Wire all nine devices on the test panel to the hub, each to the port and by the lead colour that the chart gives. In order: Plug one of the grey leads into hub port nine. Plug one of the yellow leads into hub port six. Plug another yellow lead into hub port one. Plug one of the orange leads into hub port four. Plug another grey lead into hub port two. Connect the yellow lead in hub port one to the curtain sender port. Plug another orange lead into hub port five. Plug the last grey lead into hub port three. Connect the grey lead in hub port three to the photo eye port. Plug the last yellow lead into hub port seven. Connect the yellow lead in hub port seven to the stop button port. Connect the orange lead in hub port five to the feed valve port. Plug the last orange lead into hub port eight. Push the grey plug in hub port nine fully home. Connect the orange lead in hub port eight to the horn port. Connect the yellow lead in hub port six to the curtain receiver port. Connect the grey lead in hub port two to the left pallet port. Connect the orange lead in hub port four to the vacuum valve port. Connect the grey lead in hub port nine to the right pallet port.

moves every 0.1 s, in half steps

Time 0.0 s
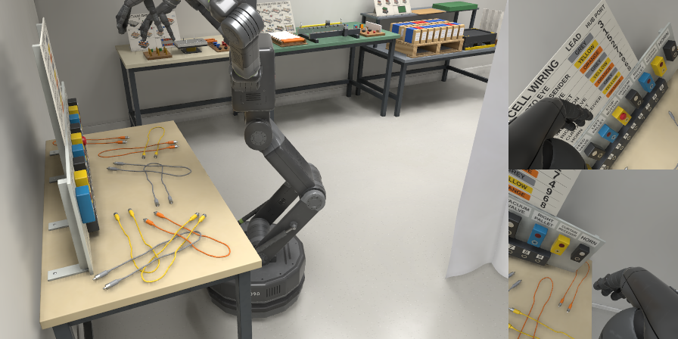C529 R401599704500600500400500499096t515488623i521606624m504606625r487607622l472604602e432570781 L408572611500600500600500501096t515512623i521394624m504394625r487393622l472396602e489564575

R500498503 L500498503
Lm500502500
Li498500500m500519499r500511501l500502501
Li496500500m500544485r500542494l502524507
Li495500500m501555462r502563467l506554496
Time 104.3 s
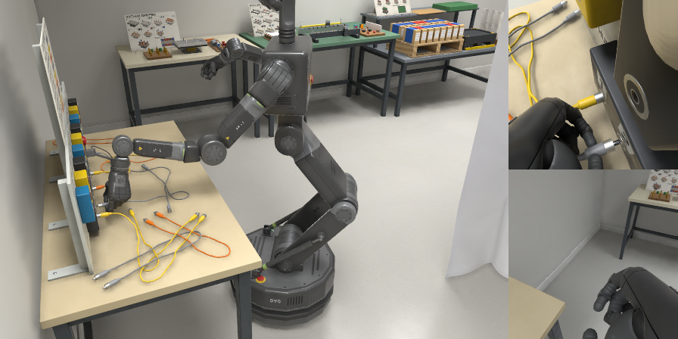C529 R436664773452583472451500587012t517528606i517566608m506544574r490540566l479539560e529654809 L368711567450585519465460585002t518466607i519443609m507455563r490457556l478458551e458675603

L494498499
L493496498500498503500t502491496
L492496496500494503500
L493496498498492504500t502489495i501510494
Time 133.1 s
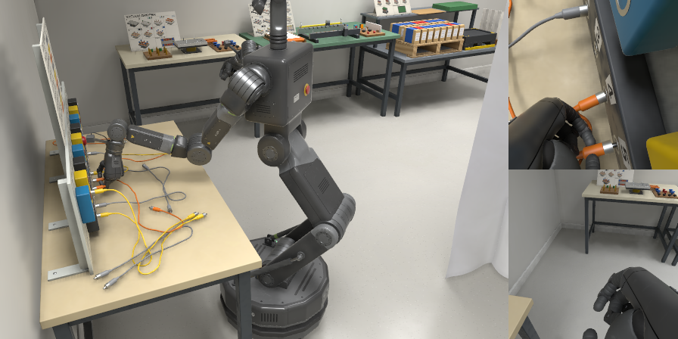C529 R456664771445583487478500597012t517528606i517566608m506544574r490540566l479539560e554654779 L349711611435570529461436566001t515465606i518442609m507455563r490457555l478458551e443686624

hold
Lt505482489i505519487
L470492480
hold
hold
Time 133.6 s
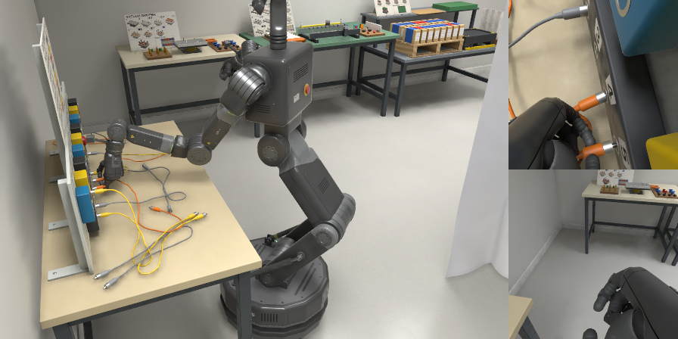C529 R456664771445583487478500597012t517528606i517566608m506544574r490540566l479539560e554654779 L349711611435570529461436566001t515465606i518442609m507455563r490457555l478458551e443686624

hold
hold
hold
hold
hold
hold
L472494478
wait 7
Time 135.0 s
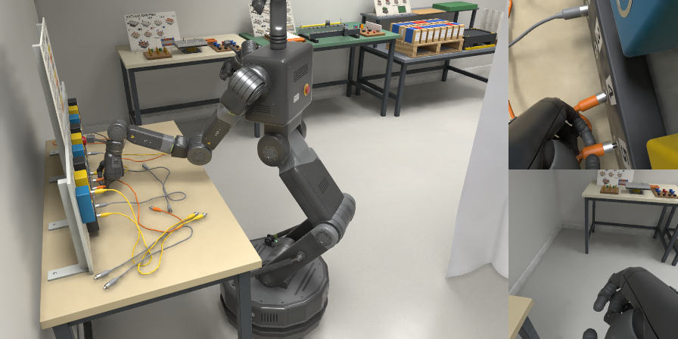C529 R456664771445583487478500597012t517528606i517566608m506544574r490540566l479539560e554654779 L349711611434570529461436566001t515465606i518442609m507455563r490457555l478458551e443686624

L471494477
hold
hold
hold
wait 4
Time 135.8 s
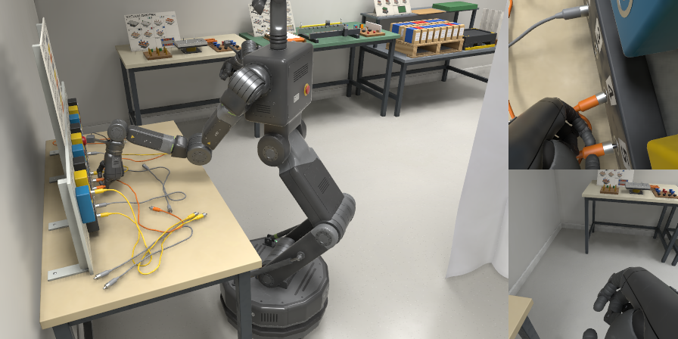C529 R456664771445583487478500597012t517528606i517566608m506544574r490540566l479539560e554654779 L349711611434570529461436566001t515465606i518442609m507455563r490457555l478458551e443686624

L479494481
L488494484
L493494488
L501494492
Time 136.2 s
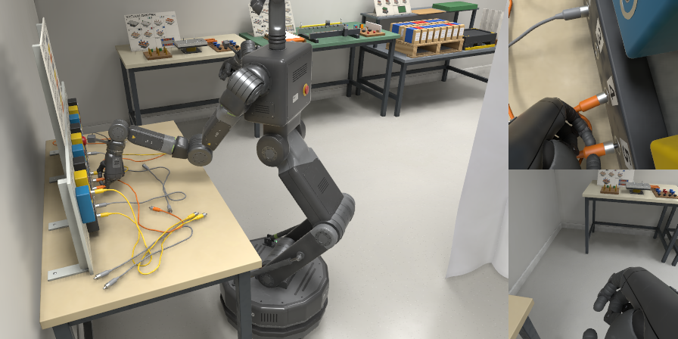C529 R455664771446583487478500597012t517528606i517566608m506544574r490540566l479539560e554654779 L349711611434569530463435566001t516465606i518442609m507455563r490457555l478458551e444687624

L508496494t504482490i504518488
L513496498
L512496499
L508496501
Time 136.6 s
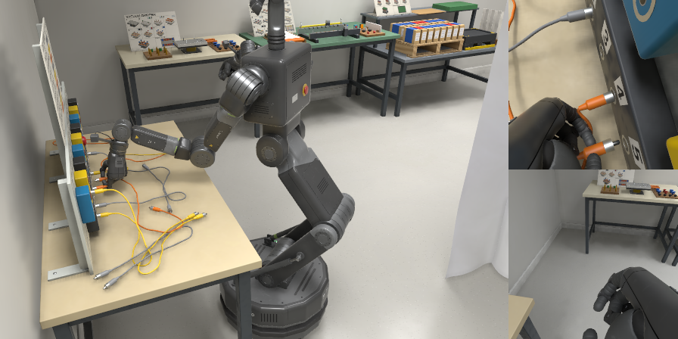C529 R455664771446583487477500597012t517528606i517566608m506544574r490540566l479539560e555654779 L352711611435569531465436568001t517465606i518442609m507455563r490457555l478458551e447689625

L504498499
hold
hold
hold
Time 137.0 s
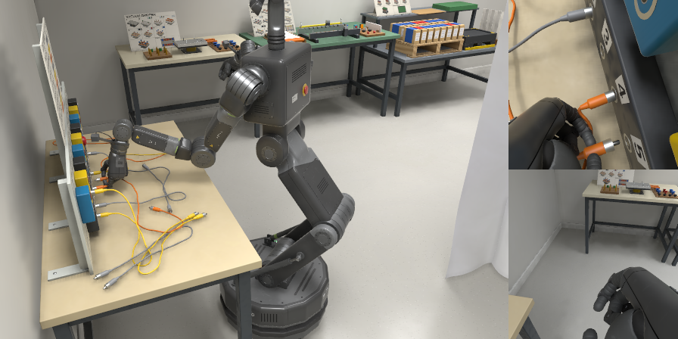C529 R455664771446583487478500597012t517528606i517566608m506544574r490540566l479539560e555654779 L353710612435569532466436568001t517465606i518443609m507455563r490457555l478458551e448689625

hold
L498500497500504497500
L496500498501508494500
L493498498502510493500
